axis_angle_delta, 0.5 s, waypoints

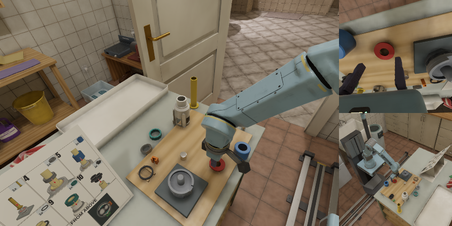R 524 -6 76, 0 0 -100, 0 100 0, 72. Camera 411 306 603, 50 -54 -68, -79 -61 -9

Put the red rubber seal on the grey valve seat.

position: 0.0 -0.2 -4.8
